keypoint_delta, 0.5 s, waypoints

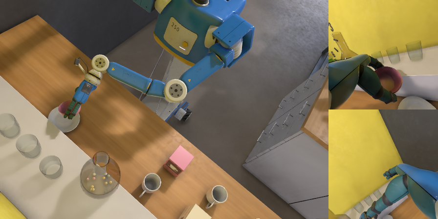R -176 670 825, 12 29 -95, -99 -8 -15, 96, tips 15 -12 123, 21 106 124, 4 106 125. L -172 983 497, -45 84 -29, 5 35 94, 80, tips 14 1 124, 21 -95 126, 4 -92 125. Camera 1175, 20 86 47, 97 -22 0

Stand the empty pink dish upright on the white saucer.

R500500500500501500500500500 L495594495442448542454501560t501484501i499509501m501506500
